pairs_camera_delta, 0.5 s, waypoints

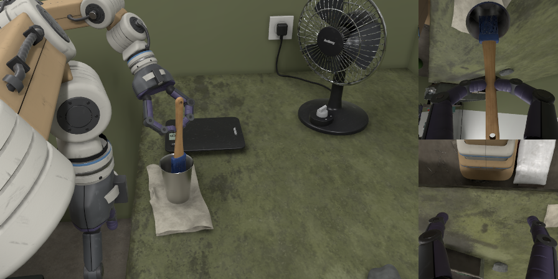R -136 158 572, 1 84 54, -7 -54 84, 126, tips 0 -74 146, 0 74 147. L -64 -17 915, 47 88 -6, 76 -37 53, 11, tips 0 17 130, 0 -10 131. Camera 678, -1 -84 -54

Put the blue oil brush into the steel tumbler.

R: position x=+0 y=+0 z=+0 | L: position x=-2 y=+49 z=+35 rotation rx=-2.1 ry=+1.1 rz=-1.7 grip=-11 thumb thumb_x=+0 thumb_y=-14 thumb_z=-9 index index_x=+0 index_y=+22 index_z=-16
